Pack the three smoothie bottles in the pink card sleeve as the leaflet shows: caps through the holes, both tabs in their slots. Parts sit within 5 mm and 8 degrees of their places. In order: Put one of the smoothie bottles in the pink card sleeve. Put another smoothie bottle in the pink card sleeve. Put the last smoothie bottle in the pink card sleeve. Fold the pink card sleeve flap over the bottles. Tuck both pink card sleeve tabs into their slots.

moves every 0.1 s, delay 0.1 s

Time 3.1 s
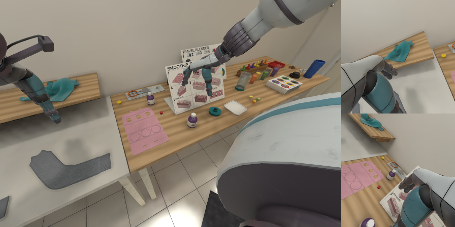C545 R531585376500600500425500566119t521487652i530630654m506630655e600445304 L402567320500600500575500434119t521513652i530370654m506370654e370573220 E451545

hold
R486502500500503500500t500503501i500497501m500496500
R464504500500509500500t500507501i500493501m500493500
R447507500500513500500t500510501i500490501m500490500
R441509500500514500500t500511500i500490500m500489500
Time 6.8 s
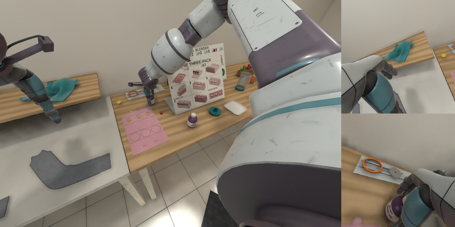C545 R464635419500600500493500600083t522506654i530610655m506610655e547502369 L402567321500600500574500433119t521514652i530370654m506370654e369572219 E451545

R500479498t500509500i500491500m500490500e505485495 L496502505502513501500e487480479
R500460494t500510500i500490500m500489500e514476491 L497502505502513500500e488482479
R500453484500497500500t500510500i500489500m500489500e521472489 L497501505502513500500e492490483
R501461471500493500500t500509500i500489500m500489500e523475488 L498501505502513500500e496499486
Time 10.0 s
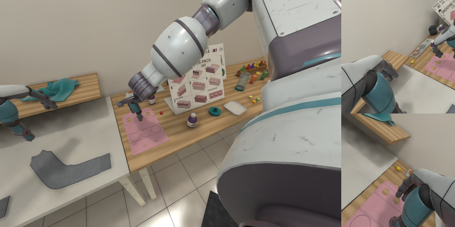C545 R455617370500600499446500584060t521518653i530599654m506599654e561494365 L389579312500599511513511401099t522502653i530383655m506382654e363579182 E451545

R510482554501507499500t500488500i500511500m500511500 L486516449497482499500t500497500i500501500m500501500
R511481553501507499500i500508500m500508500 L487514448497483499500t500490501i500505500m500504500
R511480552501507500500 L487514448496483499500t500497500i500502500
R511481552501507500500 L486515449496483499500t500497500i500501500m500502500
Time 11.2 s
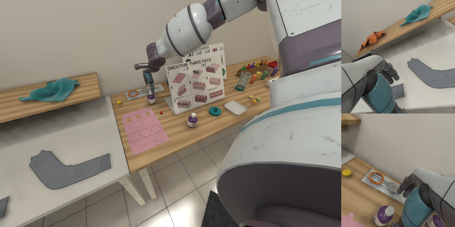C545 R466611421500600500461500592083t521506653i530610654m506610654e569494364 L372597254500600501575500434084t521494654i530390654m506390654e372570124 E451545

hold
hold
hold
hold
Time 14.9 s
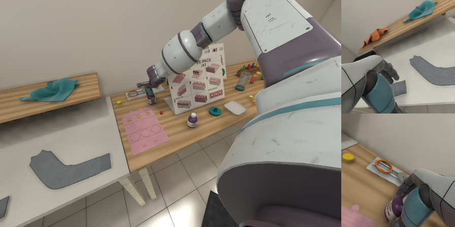C545 R465636421500600500462500592056t521520653i530596655m506596654e559507370 L372597253500600500575500434084t521494654i530390654m506390654e372570124 E451545

Rt500498500i500498500m500494500
Rt500502500i500498500m500499500
Rt501509498i500495499m500499499
Rt501518497i500488498m500495498
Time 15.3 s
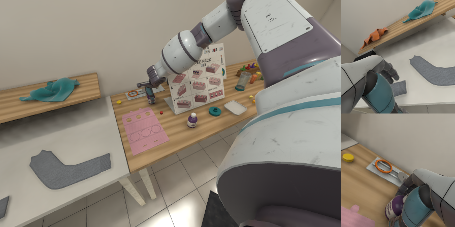C545 R465636421500600500462500592048t522523653i530591654m506592654e559507370 L372597253500600500575500434084t521494654i530390654m506390654e372570124 E451545

Rt501517497
Ri500487498m500493499
R500489499t501516497
R499469496
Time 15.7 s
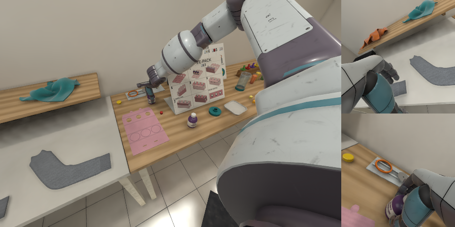C545 R465635421500600500462500592045t521524653i530590654m506590654e560506369 L372597253500600500575500434084t521494654i530390654m506390654e372570124 E451545

R499456487500499500500t501517497
R499456474500497500500
R500470461500495499500
R499484452500494499500
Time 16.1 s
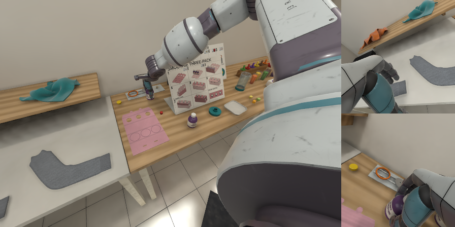C545 R464619412499600501459499591045t521524653i530590655m506590654e568498366 L372597253500600500575500434084t521494654i530390654m506390654e372570125 E451545

R498496448499493499500
R497499447499493500500e508496497
R498500447499493500500
R499499446499494500500
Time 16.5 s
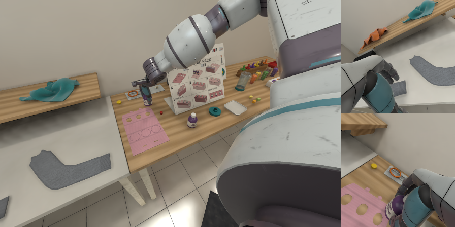C545 R463618391500600501450499587045t521524653i530590655m506590654e572497364 L372597253500600500575500434084t521494654i530390654m506390654e372570124 E451545

R499499446499494500500
R499499447499494500500
R497500448499493499500
R494502449500493499500
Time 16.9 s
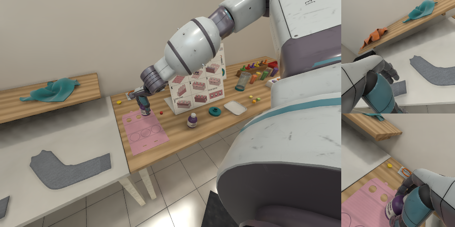C545 R463618370500600500443500582045t521524653i530590655m506590654e572497364 L372597253500600500575500434084t521494654i530390654m506390654e372570124 E451545

R488505452500494500500e473496503
R481509456499496500500
R474513464499497500500
R469516472
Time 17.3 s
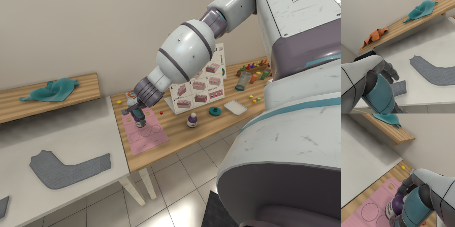C545 R456621352500600501438500578045t521524653i530590655m505590654e558496366 L372597253500600500575500434084t521494654i530390654m506390654e372570125 E451545

R474515482
R486508491
hold
hold
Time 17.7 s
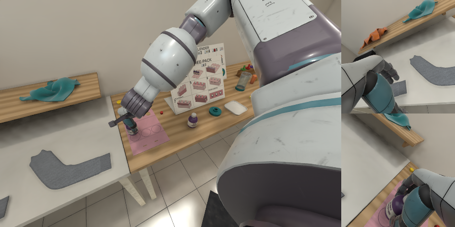C545 R449625347500600500437500578045t521524653i530590655m505590654e546498367 L372597253500600500575500434084t521494654i530390654m506390654e373570124 E451545

hold
hold
hold
R500510499
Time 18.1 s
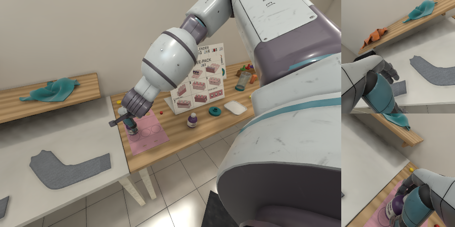C545 R449625347500600500437500578045t521524653i530590655m505590654e547498367 L372597253500600500575500434084t521494654i530390654m506390654e372570124 E451545

R502519498
R502522498
R501518500
R501514500
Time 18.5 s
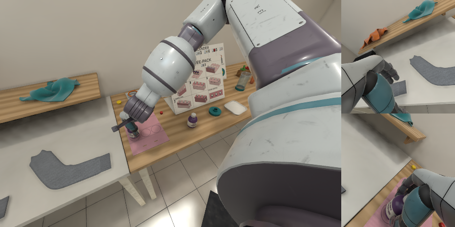C545 R450632346500600500437500578045t521524653i530590655m505590654e544504369 L372597253500600500575500434084t521494654i530390654m506390654e372570124 E451545

R501512500
R500506500t503517497
hold
hold
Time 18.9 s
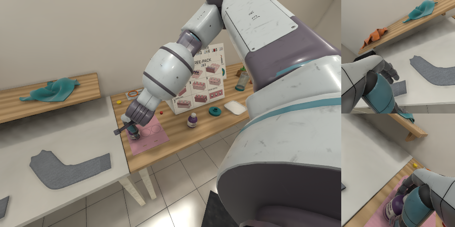C545 R450635347500600500437500578045t522524653i530590655m505590654e543506370 L372597253500600500575500434084t521494654i530390654m506390654e372570125 E451545

Rt501513498i499491498m501496499
Rt500504500i500497500m500499500
Rt500499500i500501500m500501500
hold
Ri500501500m500501500
Rt500499500i500501500m500501500
Rt500497500i500503500m500503500
Rt500493500i500508500m500508500
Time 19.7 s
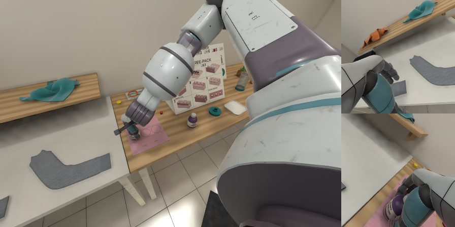C545 R450635346500600500437500578050t521522653i530592655m505592654e543506370 L372597253500600500575500434084t521494654i530390654m506390654e372570124 E451545

Rt500491500i500510500m500510500
Ri500509500m500509500
hold
hold
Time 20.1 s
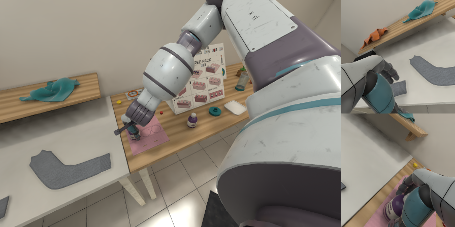C545 R450635346500600500437500578069t521513653i530602655m505602654e543506370 L372597253500600500575500434084t521494654i530390654m506390654e372570124 E451545

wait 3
R500499499
R500496499
R500489500
R501480501e506482494
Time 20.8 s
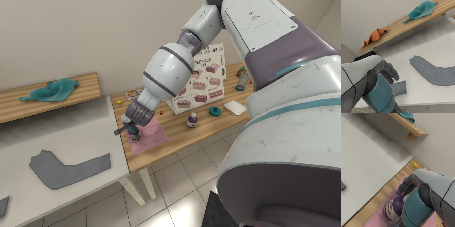C545 R450634346500600500437500578070t521512653i530603655m505603654e544505370 L372597253500600500575500434084t521494654i530390654m506390654e372570124 E451545

R501464502e514471490
R501451503500501500500e520465486
R501448508500503499500e525467486
R500454515500505499500e521471486
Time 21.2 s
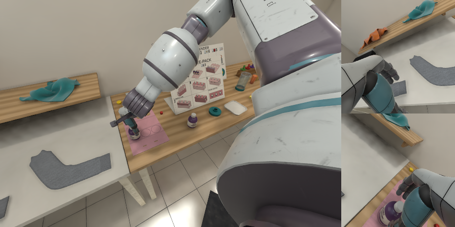C545 R450619347499600500438499578070t521512653i530604655m505603654e551493365 L372597253500600500575500434084t521494654i530390654m506390654e372570124 E451545

R500468526500511499500e513480490
R501482534500516500500e505489494
R501491539500519500500
R501493541500520499500
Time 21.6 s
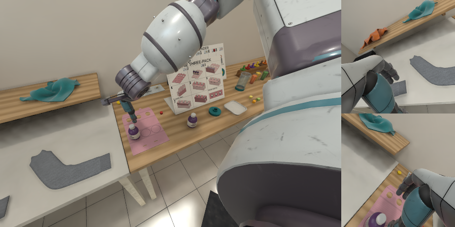C545 R451607358499600500452500588070t521512653i530604655m505603654e555487362 L372597253500600500575500434084t521494654i530390654m506390654e372570125 E451545

R501494542500520499500
R501495542501520500500
R501495542501520500500
R501495542501520499500
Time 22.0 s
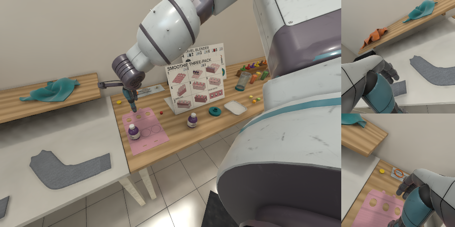C545 R451605375499600499478500598070t521512653i530604655m505603654e553487362 L372597253500600500575500434084t521494654i530390654m506390654e372570125 E451545

R501494542501520499500
R502494543501520499500
R504495542501519500500
R506496541501519500500
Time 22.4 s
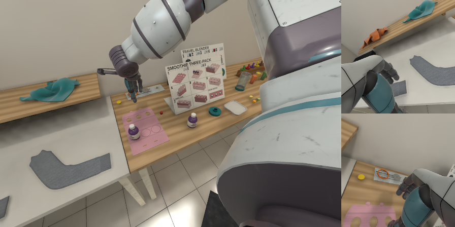C545 R452603392500600499507501600070t521512653i530604655m505603654e548488363 L372597253500600500575500434084t521494654i530390654m506390654e372570125 E451545

R508497540501520500500e495515507
R508497540501520499500e496519509
R511499539500520499500
R513498538501519500500
